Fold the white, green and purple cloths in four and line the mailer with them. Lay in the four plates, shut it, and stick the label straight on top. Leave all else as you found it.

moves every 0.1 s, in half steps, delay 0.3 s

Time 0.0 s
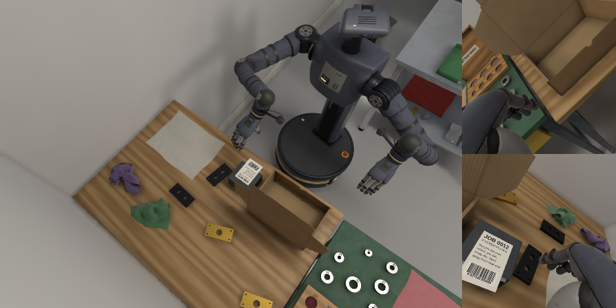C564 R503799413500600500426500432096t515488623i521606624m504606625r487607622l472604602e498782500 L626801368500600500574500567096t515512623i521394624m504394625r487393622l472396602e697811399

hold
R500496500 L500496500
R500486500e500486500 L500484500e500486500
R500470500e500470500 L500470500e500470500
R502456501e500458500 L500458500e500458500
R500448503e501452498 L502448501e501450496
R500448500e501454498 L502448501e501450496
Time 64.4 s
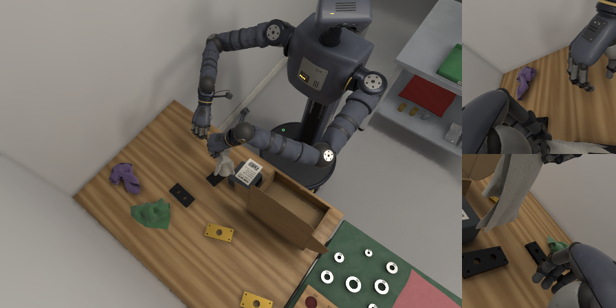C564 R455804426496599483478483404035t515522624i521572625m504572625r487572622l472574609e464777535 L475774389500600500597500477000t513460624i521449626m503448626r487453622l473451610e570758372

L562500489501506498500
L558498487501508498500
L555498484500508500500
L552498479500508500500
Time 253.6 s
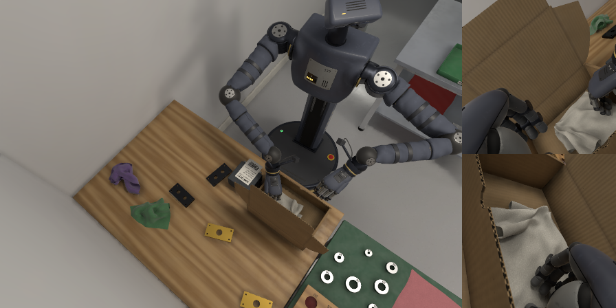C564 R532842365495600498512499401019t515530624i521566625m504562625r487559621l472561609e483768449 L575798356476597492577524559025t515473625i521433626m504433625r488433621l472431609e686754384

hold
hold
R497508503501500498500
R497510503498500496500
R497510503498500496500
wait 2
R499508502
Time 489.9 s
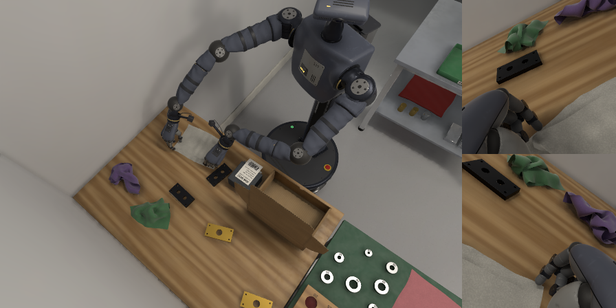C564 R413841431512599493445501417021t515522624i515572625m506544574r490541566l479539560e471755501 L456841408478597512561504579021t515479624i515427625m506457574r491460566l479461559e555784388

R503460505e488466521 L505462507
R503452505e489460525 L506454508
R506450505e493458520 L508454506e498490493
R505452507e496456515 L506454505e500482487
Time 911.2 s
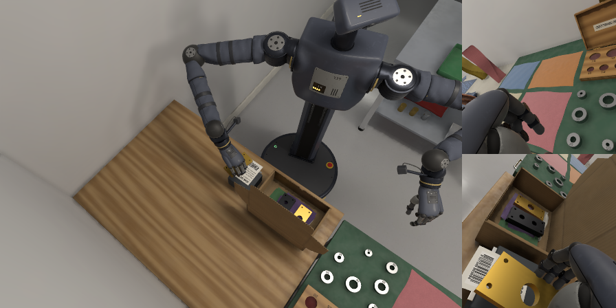C564 R490807387500600500568500426052t515513624i521580625m504580626r487580621l472576609e448734474 L642771320492598482496517598013t515473624i515433626m506457574r490460566l478461559e712722399

R549500463500492500500
R551500464500492500500
R552500463500494500500e509508442
R555500463500494500500e513506438
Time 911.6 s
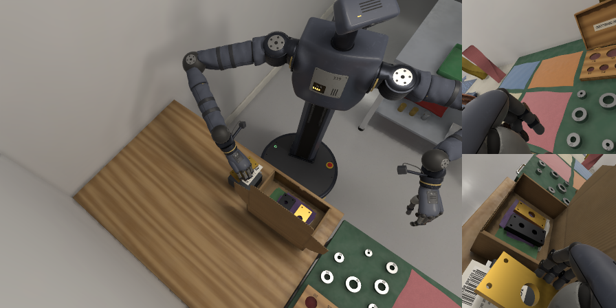C564 R499807379500600500572500430052t516513624i521580625m504580626r487580621l472576609e449737464 L643771319492598482496517598013t515473624i515433626m506457574r490460566l478461559e712722399

R556500461500494500500e516508438
R556500461500494500500
R556500461498494499500
R559500461
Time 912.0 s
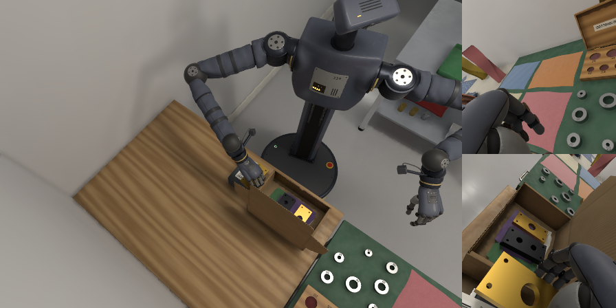C564 R511808371500600501575501434052t516513624i521580625m504580626r487580621l472576609e452739450 L643771320492598482496517598013t515473624i515433626m506457574r490460566l478461559e712721399

R560502459500496500500
R559502458500496500500
R556502458500496500500
R555504460e535502443
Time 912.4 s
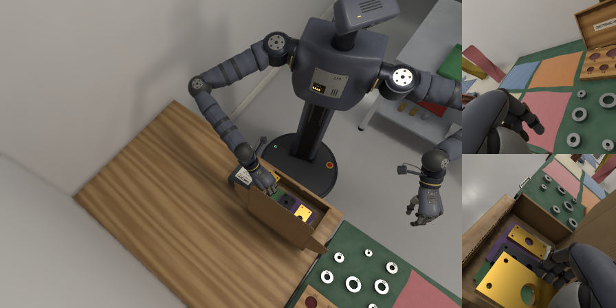C564 R523808362500600501577500437052t516513624i521580625m504580626r487580621l472576609e457743437 L643771320492598482496517598013t515473624i515433626m506457574r490460566l478461559e712722399

R555504463497498500500
R554502461497498500500
R552502463
R548502462
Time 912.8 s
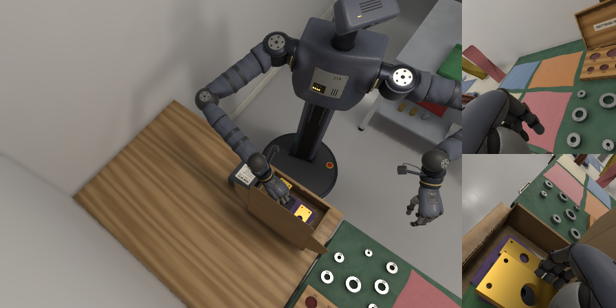C564 R535810353500600500579500439052t516513624i521580625m504580626r487580621l472576609e464744425 L643771319492598482496517598013t515473624i515433626m506457574r490460566l478461559e712721399

R548506462
R552516460502500501500
R553526459503500503500
R548536462502502504500
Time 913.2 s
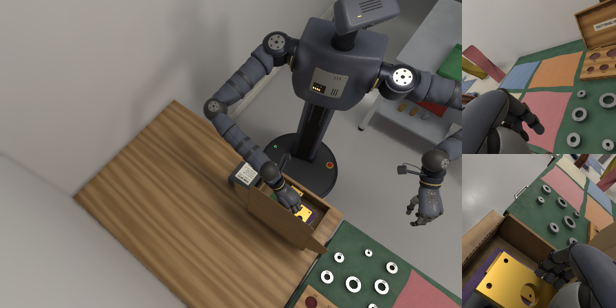C564 R546811345500600500579500439052t516513624i521580625m504580626r487580621l472576609e473746415 L643771319492598482496517598013t515473624i515433626m506457574r490460566l478461559e712722399

R537542468502502504500e554516467
R521546481t500533492e540518481
R508548491e526524494
R500556497e520530501
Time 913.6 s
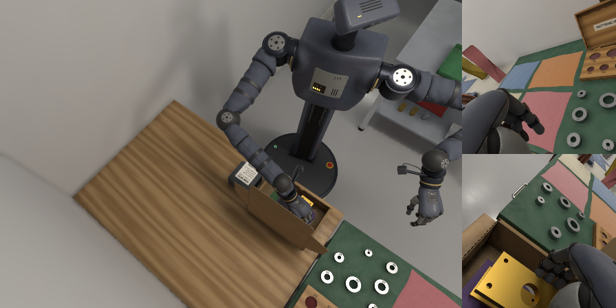C564 R556819336497600503579504438052t516513624i521580625m504580626r487580621l472576609e486750406 L643771319492598482496517598013t515473624i515433626m506457574r490460566l478461559e712722399

R498558499
R498546499
R500528500
R502512501
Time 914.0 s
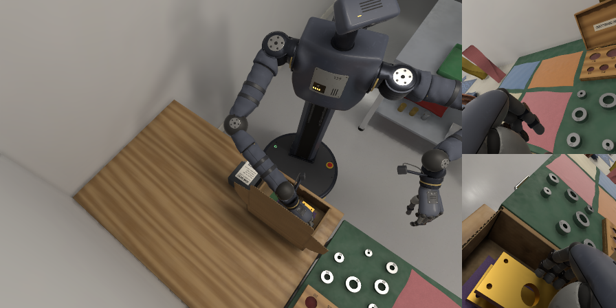C564 R557830335497600503579504438052t515513624i521580625m504580626r487580621l472576609e491757406 L643771320492598482496517598013t515473624i515433626m506457574r490460566l478461559e712721399

hold
hold
hold
hold
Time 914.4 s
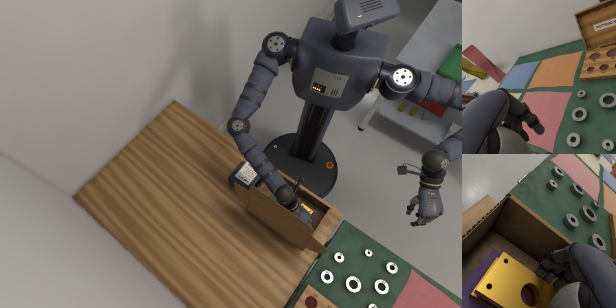C564 R557835335497600503579504438052t515513624i521580625m504580626r487580621l472576609e493759406 L643771319492598482496517598013t515473624i515433626m506457574r490460566l478461559e712721399

R500504500
R502508501
R502510501
R500510500
R500510500
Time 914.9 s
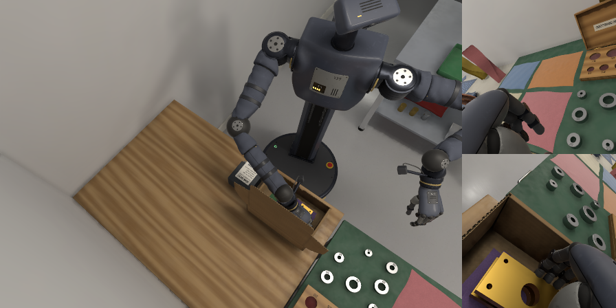C564 R557835335497600503579504438052t515513624i521580625m504580626r487580621l472576609e493760406 L643771319492598482496517598013t515473624i515433626m506457574r490460566l478461559e712721399

R502510501
R500510503
R499498502
hold
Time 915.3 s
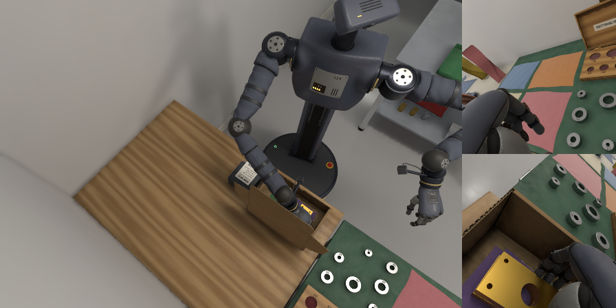C564 R557837335497600503579504438052t515513624i521580625m504580626r487580621l472576609e494761406 L643771320492598482496517598013t515473624i515433626m506457574r490460566l478461559e712721399

R500500500
hold
hold
hold
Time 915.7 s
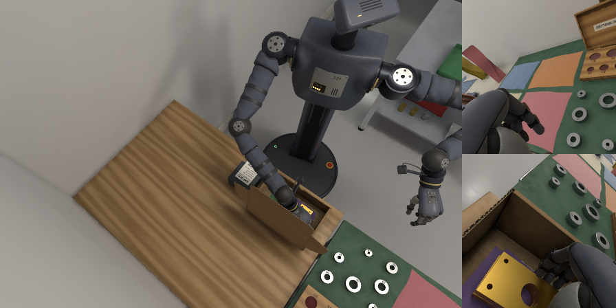C564 R557837335497600503579504438052t514513624i521580625m504580626r487580621l472576609e494761406 L643771319492598482496517598013t515473624i515433626m506457574r490460566l478461559e712721399

hold
Rt503533492m501489497r500496500
hold
hold
hold
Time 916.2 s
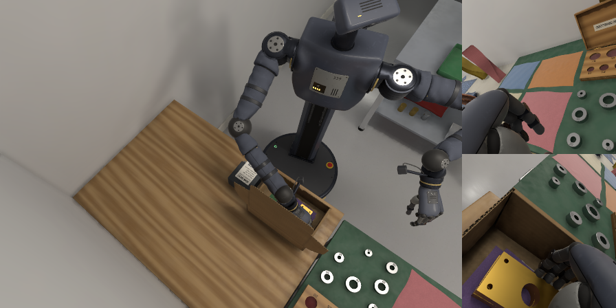C564 R557837335497600503579504438052t514513624i521580625m504580626r487580621l472576609e494761406 L643771319492598482496517598013t515473624i515433626m506457574r490460566l478461559e712721399

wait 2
Rt501524496i500487499m500492499r500497500
R502500501t500507500i500496500m500498500r500499500
Rt500499500i500501500m500501500r500501500l500501500
Rt500498500i500502500m500502500r500502500l500503500
Rt500498500i500503500m500503500r500504500l500504500
Rt500496500i500504500m500504500r500505500l500506500
Rt500494500i500506500m500506500r500506500l500511500
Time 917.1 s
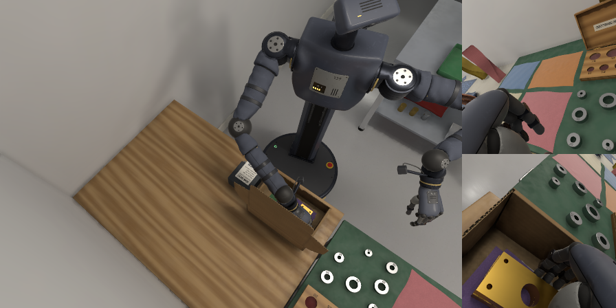C564 R558837335497600503579504438056t515510624i521582626m504582626r487581621l472577609e494761406 L643771320492598482496517598013t515473624i515433626m506457574r490460566l478461559e712721399

Rt500496500i500504500m500504500
Rt500499500
hold
Rt500501500
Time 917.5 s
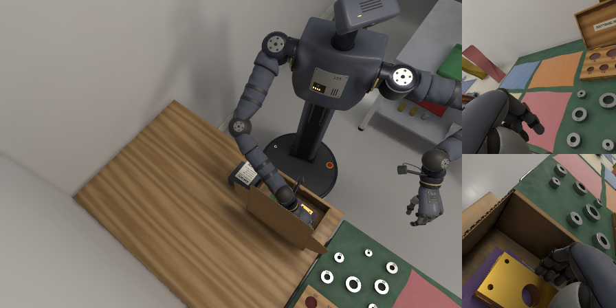C564 R558837335497600503579504438067t515505625i521587626m504587626r487587622l472589609e494761406 L643771320492598482496517598013t515473624i515433626m506457574r490460566l478461559e712721399

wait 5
R499500502
hold
hold
hold
Lt500501500i499498500m500500501
Lt500510502i500488502m500501511r499500504l501500502
Lt500524502i500476501m498487534r499497528l502504514
Lt500533499i502469498m497457546r497470551l499488540
Lt500528496i502475496m497446535r496439547l493454545
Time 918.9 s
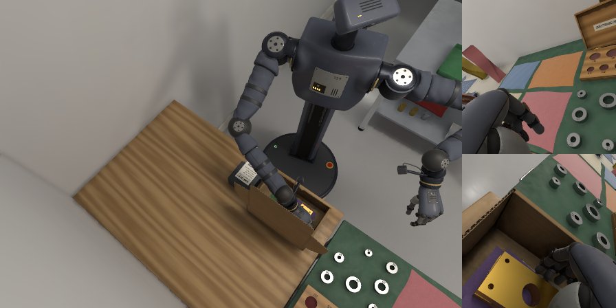C564 R557837335497600503579504438067t515506625i521588626m504587626r487588621l472589609e494761406 L643771320492598482496517598018t515476625i515429627m506458578r490460567l479461560e712721399

Li505485497m500457514r497439523l492434524
Lt500507498m501475502r501465503l495453503
Lm501488500r501487498l499477493
hold
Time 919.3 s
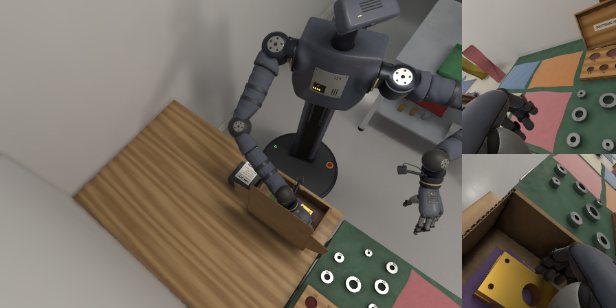C564 R557837335497600503579504438067t515506625i521588626m504587626r487588621l472589609e494761406 L643771320492598482496517598094t515509623i518396624m503406625r486406623l473419609e712721399

Lt500496501i501504501m500502500r500501500l500498499
R497496500 L495500496500502500500t500494502i500507502m500505500r500505500l500502501
R497490500 L491502492500506503500i500506501m500505500
R498476499 L479508482501510508500t500494501i500503501m500499500r500503500l500503502
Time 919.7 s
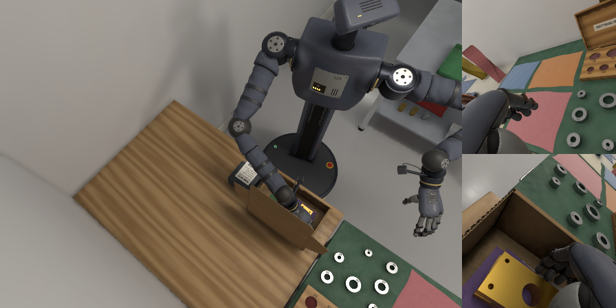C564 R557837335497600503579504438067t515506625i521588626m504587626r487588621l472589609e494761406 L643771320492598482496517598096t515511623i521395624m504395625r487394622l472397603e712721399

R498460499 L468514473502516513500t500499500m500501500l500499499
R498454499 L460516466504520514500t500496501i500502501m500502500l500501501
R498454499502500501500 L454514464503522515500t500491502i500506501m500505500
R498454499 L453514463504520517500t500501500i500500499m500501500
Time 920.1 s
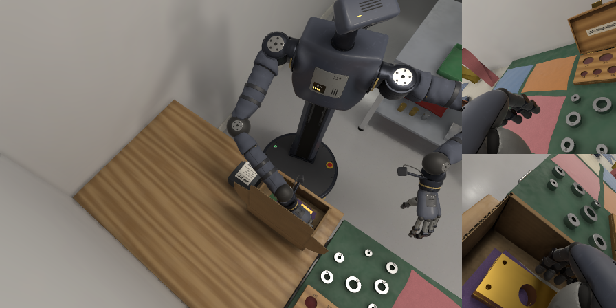C564 R557832335497600503579504438067t515506625i521588626m504587626r487588621l472589609e492758406 L638773316485598484503516599090t515504625i521400626m504398625r487399622l472399604e711722396

R499452502500500500500 L453516466506520518500
R500450506497504497500e476472503 L451516469506522518500i500496499
R498448509494508492500e467470508 L448514469509522518500
R495448512491514489500e459480520 L445514469510520519500
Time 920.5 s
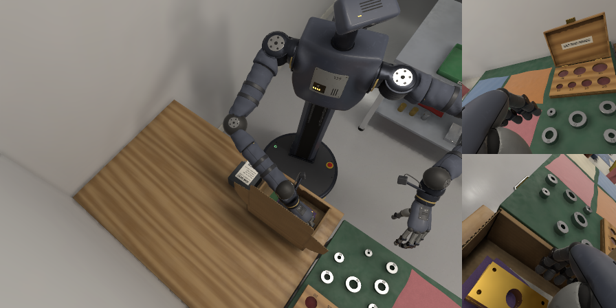C564 R557822335497600503579504438067t515506625i521588626m504587626r487588621l472589609e489753406 L627776308472596492516513598087t515503625i521402625m504401625r487400622l472401605e707726388

R494450513488518487500e457492529 L443514468510520519500
R494456513486518486500e460498532 L448514472510518519500
R497466510484518484500e467506530 L453512476511516517500
R499474507486518486500 L460512479510516516500
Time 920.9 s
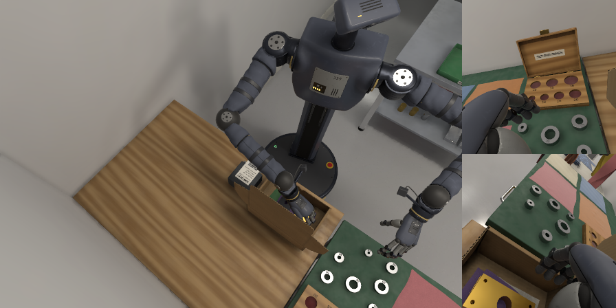C564 R556811337504600495572494431067t515506625i521588626m504587626r487588621l472589609e481749410 L615780302459591505531509595090t515505625i521400625m504401625r487400622l472401605e700730379

R499482504486518488500 L464514480510514513500
R499486502485518490500 L467514480510512513500
R498488499484518491500 L469514481510514513500
R497490497482520493500 L470516483510514513500
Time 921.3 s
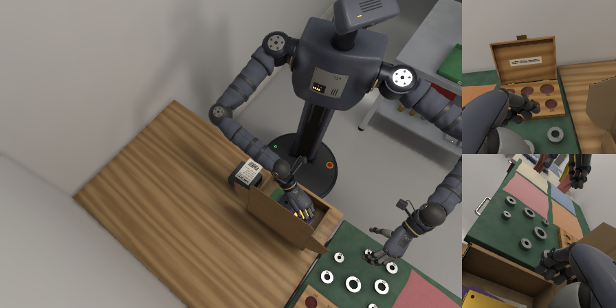C564 R556805338512598483561479423067t515506625i521588626m504587626r487588621l472589609e475752416 L605782298450585517541505591090t515505625i521400625m504401625r487400622l472401605e693735371

R497492497480520493500 L471516481511512512500
R497494497480520493500 L473514482511510512500
R497494495480520493500 L475514487511510512500
R498494493478520495500 L476514488509510511500
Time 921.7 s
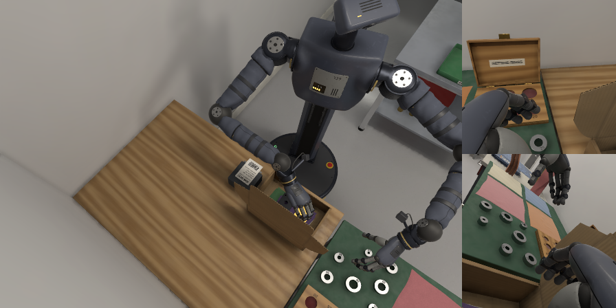C564 R556802337514594468548465419067t515506625i521588626m504587626r487588621l472589609e475762423 L599785294444578529550503587090t515505625i521400625m504401625r487400622l472401605e685741365

R498494493477522496500 L478512486508510509500
R496496492477522496500 L478512489508510509500
R495496490478522495500 L477512493506508508500
R495496490478522495500 L477510499505506507500e473508488
